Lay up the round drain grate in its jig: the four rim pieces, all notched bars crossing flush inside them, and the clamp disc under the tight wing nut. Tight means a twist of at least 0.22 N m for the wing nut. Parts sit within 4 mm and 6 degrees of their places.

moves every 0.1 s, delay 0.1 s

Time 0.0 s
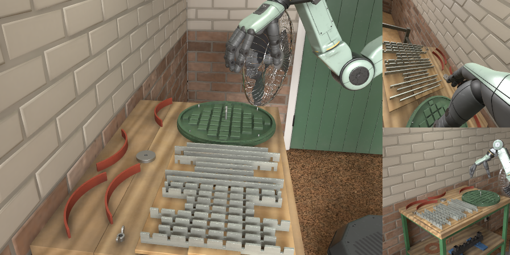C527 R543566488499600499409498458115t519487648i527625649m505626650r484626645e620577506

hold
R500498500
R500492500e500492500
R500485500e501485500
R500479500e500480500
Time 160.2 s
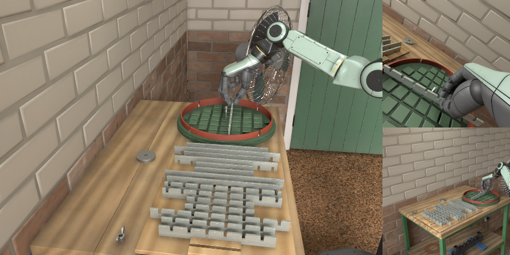C527 R533610528491599492401492514000t519548647i530567649m508566648r487552568e627571472

Ri498488495m500491496
R500500500499500501500
hold
R501500500498500501500
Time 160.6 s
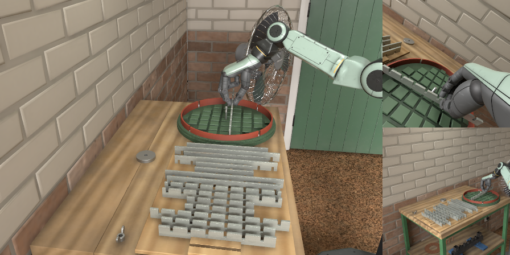C527 R533610528490599492401492514000t520548647i531567649m508566648r487552568e627571472

R501500500497500501500
R501500501497500501500
R500500501497500501500
R500501500497500501500
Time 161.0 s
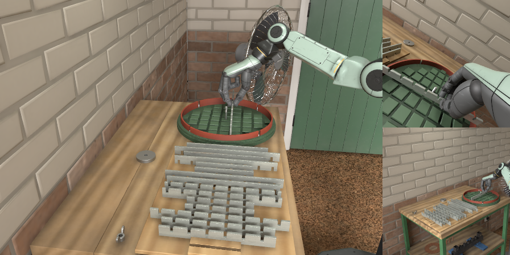C527 R533611528489599489401491514000t520548647i531566649m509566649r487552568e627571473

R500501501
R500500501499500501500
hold
R500499501499500500500
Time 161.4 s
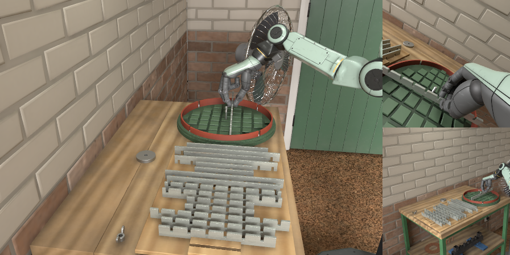C527 R533611529488598486402490514000t520548647i531566649m509566649r487552568e627571473

hold
R500499500
Rt503523490
hold
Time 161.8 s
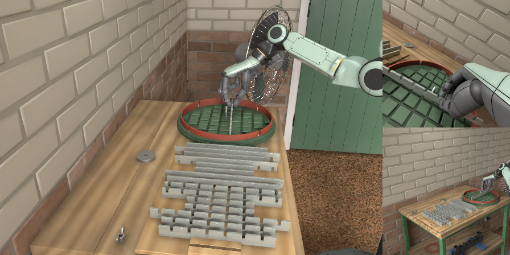C527 R533611529488598485402490514000t520548647i531566649m509566649r487552568e626571474

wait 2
R500500500
hold
R500500499
R501500499500501500500
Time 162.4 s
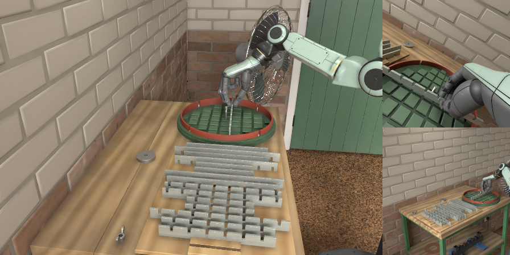C527 R533612529488598485402490514000t520548647i531566649m509566649r487552568e626571474

R501501499
R501501499499501501500
hold
R500500500
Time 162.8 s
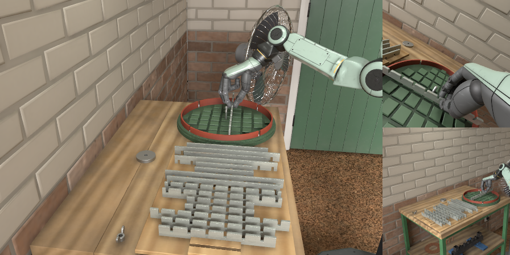C527 R533612528487598485402490515000t520548647i531566649m509566649r487552568e627571473

hold
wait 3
R500499500
R500500500
R500501501
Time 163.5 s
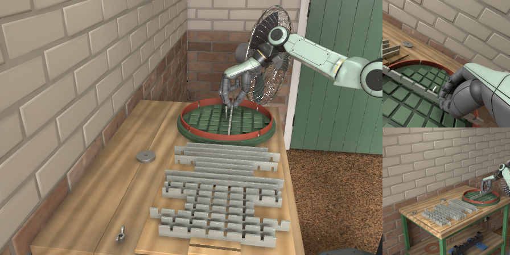C527 R533613528487598485402489516000t520548647i531566649m509566649r487552568e627571473

R501502501
R501503500
R501503499
R500502500
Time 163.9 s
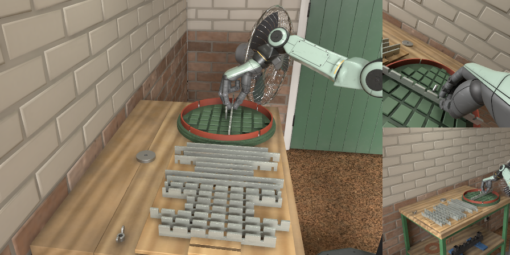C527 R533614529487598485402489516000t520548647i531566649m509566649r487552568e627571473

R500502500
hold
R500500500
hold
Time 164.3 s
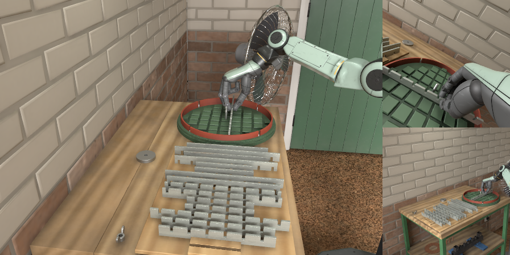C527 R533615529487598485402489516000t520548647i531566649m509566649r487552568e627571473

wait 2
R500500499
hold
R501501499
R501502500
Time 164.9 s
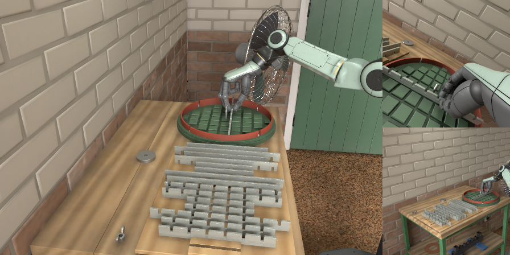C527 R533615528487598485402489516000t520548647i531566649m509566649r487552568e627571473

R500503500
R499502500
R499502500
R500501500
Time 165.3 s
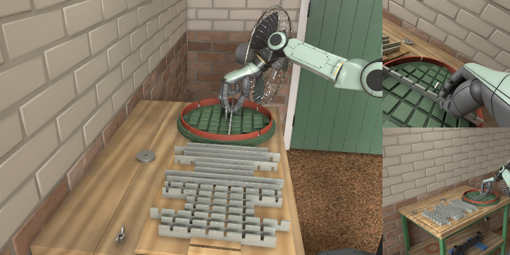C527 R533617528487598485402489516000t520548647i531566649m509566649r487552568e627571473

R500501499
R500501499
R500501499
R500501500
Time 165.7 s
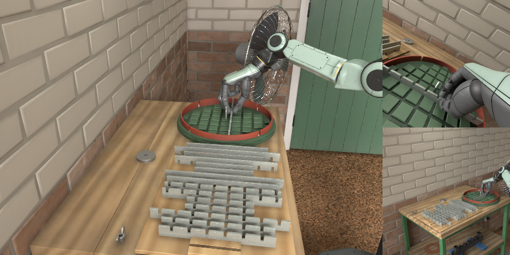C527 R533618528487598485402489516000t520548647i531566649m509566649r487552568e627571473

R500501500
R500501499
R500501499
hold
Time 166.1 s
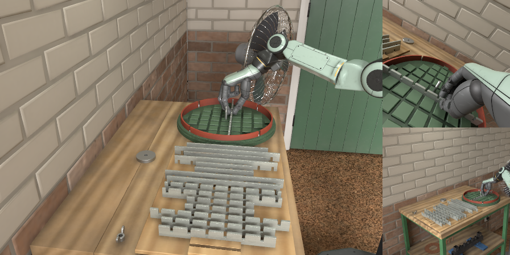C527 R533618528487598485402489516000t520548647i531566649m509566649r487552568e627571472

R500501500
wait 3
Rt504523490i497488495
R500500501
R501500501
hold
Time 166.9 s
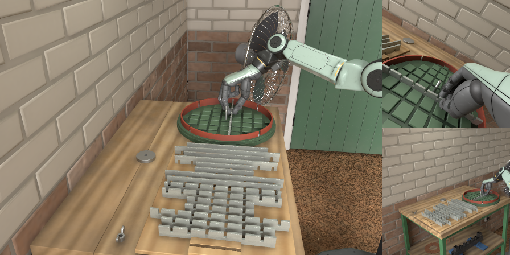C527 R533618528487598485402489516000t520548647i530567649m509566649r487552568e627571473

hold
hold
hold
R500500501
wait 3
Rt502512496i499494498m499495498
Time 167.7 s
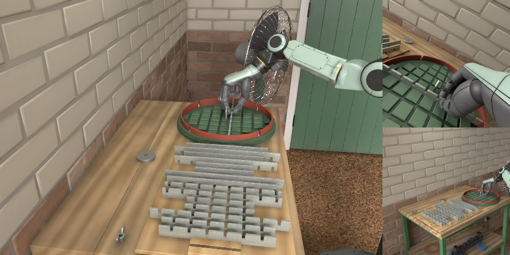C527 R533618529487598485402489516000t520548647i530567649m509566649r487552568e627571473

Rt500500499i500499500m500499500
R500501500t500499500i500501500m500501500
hold
Rt500501500i500501500m500501500
Rt500499500i500501500m500501500
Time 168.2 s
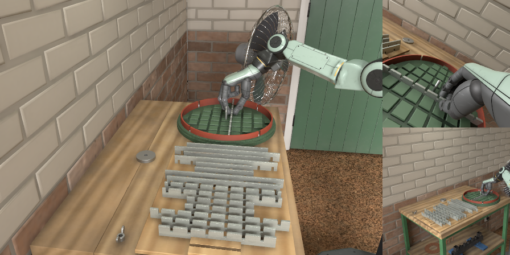C527 R533619529487598485402489516005t520545648i530569649m509569649r487552568e627571473

Ri500502500m500502500
hold
Rt500499500r500500501
Rt500498500m500501500r500498505
Rt500497501m500501500r500497508
R500498500t500497501i500501500r500497508
R501495500501500499500r500499505
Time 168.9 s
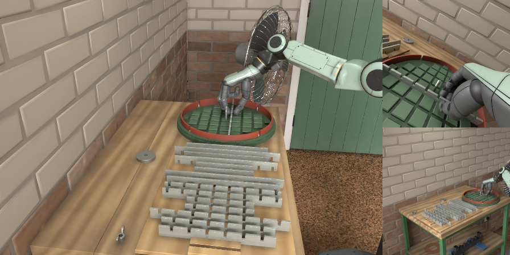C527 R533619529487598485402489516008t520544648i530570649m509571649r487550573e627571473

R501492500r500500503
R500490499500500500500r500500502
R499487499500500500500t500499500m499501500
R499483499501500499500r500500501
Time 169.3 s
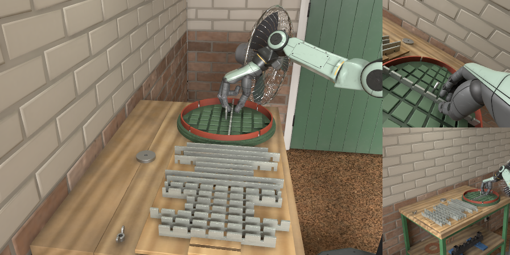C527 R534616529487598485402490516011t520541648i530571649m509571649r487549579e627571473

R499482498503500498500
R499484497504501497500
R499487496503501497500
R498490496503500497500
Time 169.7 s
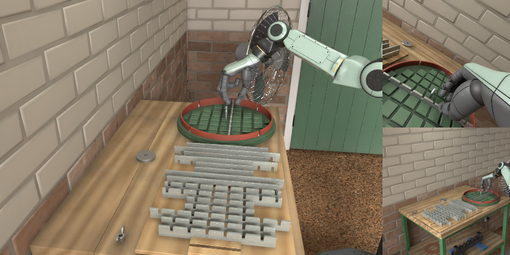C527 R533608528490599489402492516012t520541648i530571649m508572649r487549579e627571472

R499493498503500498500
R500494499502500498500
hold
R500499499
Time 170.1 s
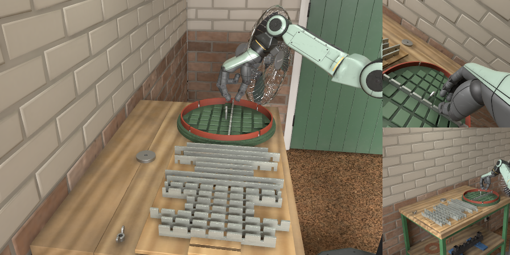C527 R533605527493600493402494516012t520541648i530571649m508572649r487549580e626571472

hold
R500500500501500500500
hold
R500500500500500500500
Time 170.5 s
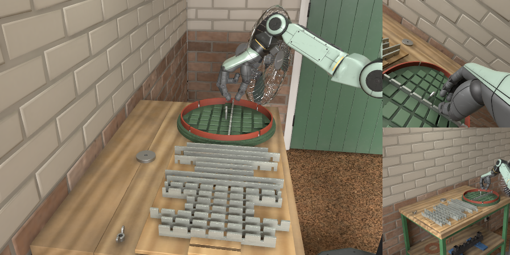C527 R533605527494600494401495516012t520541648i530571649m508572649r487549580e626571472

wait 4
R499500493500498500500
R498500486500496500500
R496499480501494499500t500503499
R495498473501492499500t500501500
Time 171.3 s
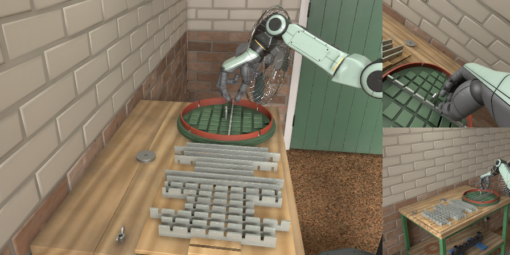C527 R533605524494600494401495513012t520541648i530571649m508572649r487549580e626571471

R493498465502489499500t500502500
R493498459502487499500t500506498i500498499m500498499r500500498
R494498455501487499500t500499500i500501500m500501500r500500501
R494498454501487500500t500502500i500499500m500499500r500500499
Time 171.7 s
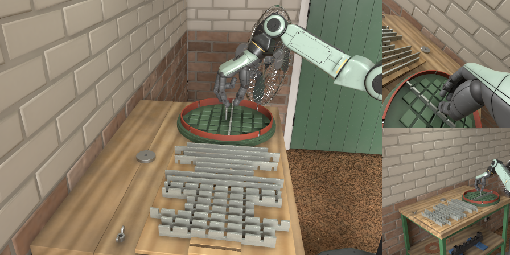C527 R530604509497600496400497497008t520544648i530571649m508571649r487549579e627572468

R494499454501486500500t500496501i500502501m500501501r500500501
R493500455500486500500t500499500
R492499456500486500500t501506498i500497499m500497499r500500499
R492498456500486500500t500499501i500499500m500499500r500500501
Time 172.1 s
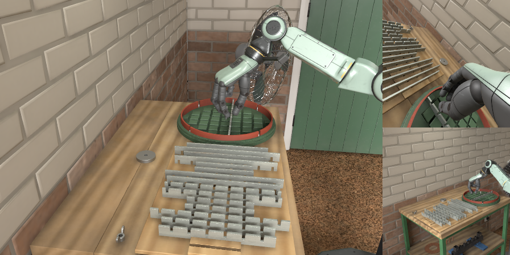C527 R527603489498600498403498477010t520543648i530572650m508572650r487548579e629572464

R491498455500486500500t500499501r500500501
R490499455500486500500t500505499i500498499m500497499r500500498
R490500457500486500500t500499500i500501500m500501500r500500499
R491500458499486500500t500504499i500498500m500498500r500500499
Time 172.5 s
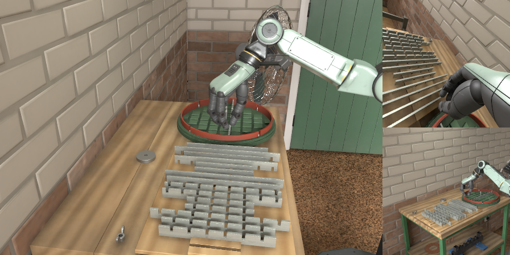C527 R523603469499600500410499457006t520545648i530570649m508570649r487549579e626572463

R492500457499485500500t499496501i500502501m500501501r500500502
R493501456499485500500t500499500r500500501
R493500455499485500500t500496501i500500501r500500501
R494500454499484500500t500498501
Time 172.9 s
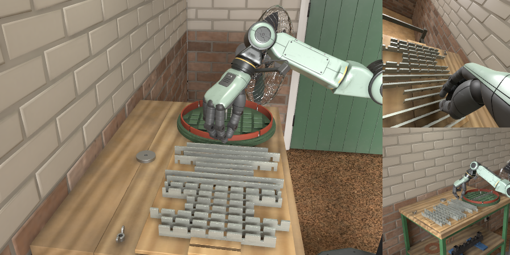C527 R519603450499600500422499438006t520545648i530571650m508569650r487548580e621571461

R495501455499484500500i500499500
R495503457499484500500
R494503457499484500500
R493503457499485500500
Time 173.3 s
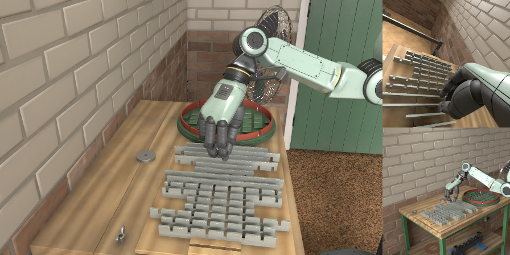C527 R517604430500600500440499420008t519543649i530570650m508570650r487548580e614570458

R493502456499486501500
R494502456499486501500
R495503456499486500500
R495504456499487500500
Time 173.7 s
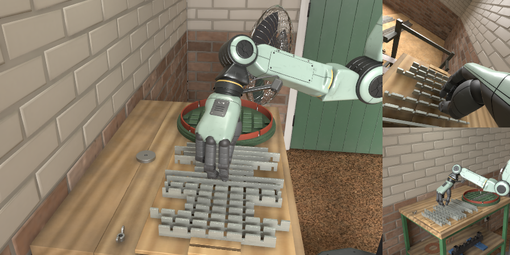C527 R514605411500600499459499409008t520543649i530570650m508570650r487548580e605567453

R494504457499489500500
R493504458499490500500
R493506462499492500500
R494510469499494501500
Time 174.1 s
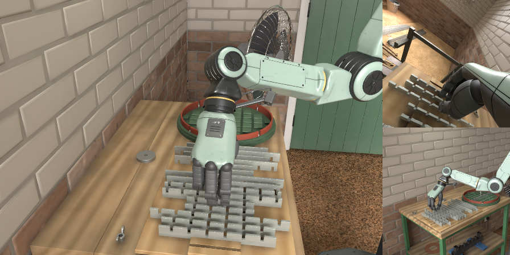C527 R512607394500600499474499403008t520543649i530570650m508570650r487548580e595562445

R495513479499496501500
R497514489
R498512497
R499509500
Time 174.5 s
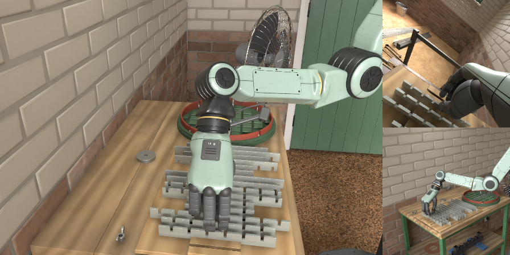C527 R509611381500600499483499401008t520543649i530570650m508570650r487548580e590558441

R500505500
hold
hold
R500500501500499500500
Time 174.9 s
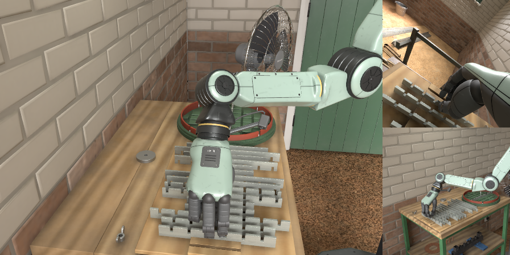C527 R509615381500600499483499402008t520543649i530570650m508570650r487548580e590558441

hold
hold
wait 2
R500500501
R500501501
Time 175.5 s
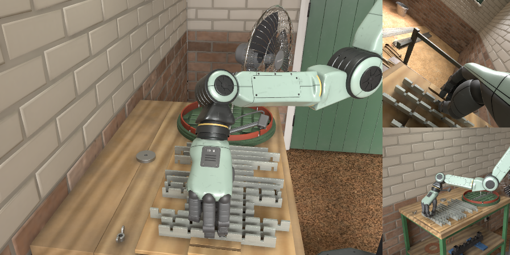C527 R509615381500600499484499401008t520543649i530570650m508570650r487548580e590558441

R500502501
R500503501
R500504501
R499505500
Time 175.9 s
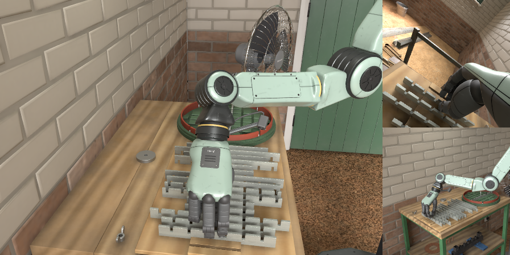C527 R509616382500600499484499401008t520543649i530570650m508570650r487548580e590558441

R499504500
R500504500
R500504500
R500503500
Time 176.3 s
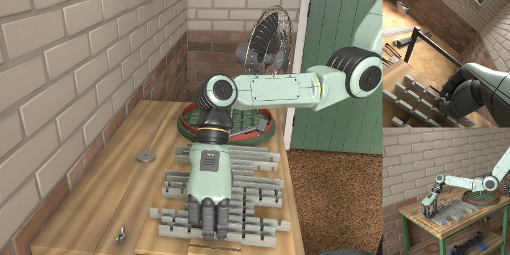C527 R509618382500600499484499401008t520543649i530570650m508570650r487548580e590558441

R500502500
hold
R500501500
Rt500499500
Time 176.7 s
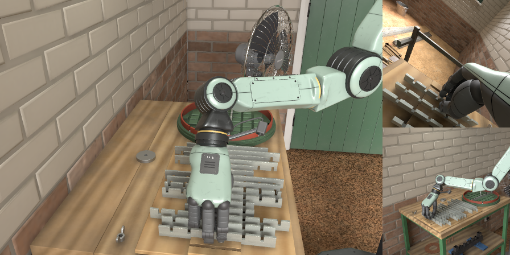C527 R509619382500600499484499401008t520543649i530570650m508570650r487548580e590558441

hold
hold
R500500501t500501500i500499500
R501501501t500505498i500497499m500498499r500500499
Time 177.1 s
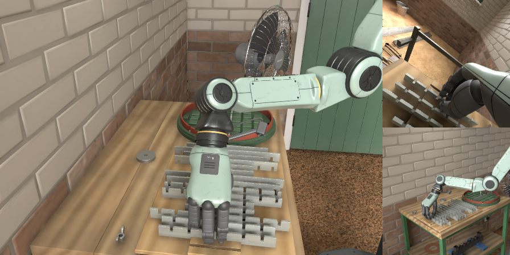C527 R509619381500600499484499401008t520543649i530570650m508570650r487548580e590558441

Rt501511497i499495498m500496498r500500497
Rt502517494i499492497m500492497r500500496
R500500500t502519493i498490496m499491496r500500496
Rm499491496r500500497
